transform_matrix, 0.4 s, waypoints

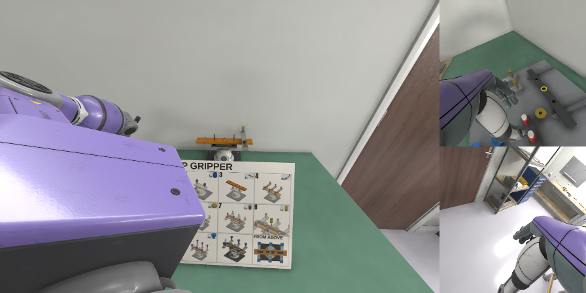R 380 -438 475, 0 0 -100, 98 -18 0, 96, tips 15 -12 123, 21 106 124, 4 106 125, -13 107 122. L -24 798 122, 9 23 -97, 87 -49 -3, 39, tips 15 -20 125, 24 -74 125, 6 -74 126, -10 -40 66. Base. Head 63 32. Camera 127 80 516, 39 76 -52, 89 -45 0
right matrix: 0.176 0.984 -0.001 0.380 0.984 -0.176 0.000 -0.438 0.000 -0.001 -1.000 0.475; gripper: 0.096; thumb: 0.015 -0.012 0.123; index: 0.021 0.106 0.124; middle: 0.004 0.106 0.125; ring: -0.013 0.107 0.122
left matrix: 0.479 0.873 0.088 -0.024 0.845 -0.486 0.225 0.798 0.239 -0.033 -0.970 0.122; gripper: 0.039; thumb: 0.015 -0.020 0.125; index: 0.024 -0.074 0.125; middle: 0.006 -0.074 0.126; ring: -0.010 -0.040 0.066
base: 0.000 0.000 0.000
head: 1.101 0.550

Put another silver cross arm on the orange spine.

right matrix: 0.176 0.984 -0.001 0.380 0.984 -0.176 -0.001 -0.438 -0.002 -0.001 -1.000 0.475
left matrix: 0.490 0.870 0.051 -0.180 0.857 -0.491 0.159 0.825 0.163 -0.034 -0.986 0.070; ring: -0.010 -0.041 0.065
head: 1.099 0.550
